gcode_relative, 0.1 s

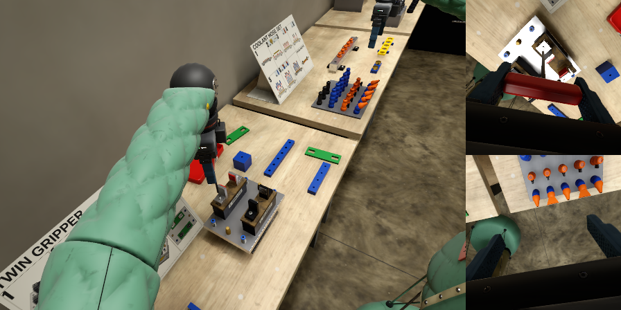R 513 -671 318, 0 0 -100, 0 -100 0, 110. L 700 92 283, 0 0 -100, 56 -83 0, 83. Base. Camera 376 408 738, 45 -56 -70, -83 -54 -11

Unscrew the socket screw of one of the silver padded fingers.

T2 G91 G1 X-0.2 Y0.1 Z0.5 A0.0 B-0.1 C-12.0 S60.1
